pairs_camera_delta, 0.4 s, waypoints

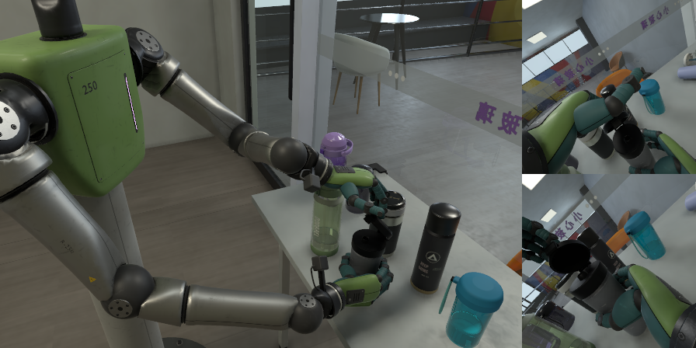R 238 198 859, 28 -35 90, 96 12 -25, 55, tips 15 12 124, 21 81 125, 4 81 125, -12 82 122, -28 80 109. L 230 89 792, 41 83 38, -91 40 10, 0, tips 111 -53 53, 21 -67 125, 4 -67 125, -13 -68 121, -27 -71 109. Camera 716, -2 -85 -52

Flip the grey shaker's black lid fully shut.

R: position x=+0 y=+0 z=+0 rotation rx=+0.0 ry=+0.1 rz=+0.2 grip=-15 thumb thumb_x=+1 thumb_y=+15 thumb_z=-2 index index_x=+0 index_y=-8 index_z=-1 middle middle_x=+0 middle_y=-4 middle_z=-1 ring ring_x=+0 ring_y=-1 ring_z=+0 little little_x=+0 little_y=-1 little_z=+0 | L: position x=-31 y=+31 z=+4 rotation rx=+0.1 ry=-0.1 rz=+0.2 grip=+1 thumb thumb_x=+0 thumb_y=-1 thumb_z=-2 index index_x=+0 index_y=+0 index_z=+0 middle middle_x=+0 middle_y=+0 middle_z=+0 ring ring_x=+0 ring_y=+1 ring_z=+0 little little_x=+4 little_y=+0 little_z=+0
